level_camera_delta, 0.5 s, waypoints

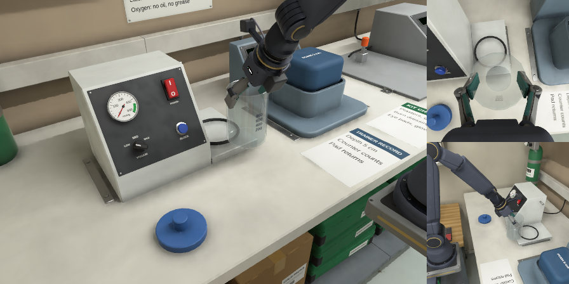R 61 311 636, -27 82 50, 88 0 48, 75. Camera 465, -2 56 83, 100 4 0

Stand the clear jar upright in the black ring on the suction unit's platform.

R460505542500455500491
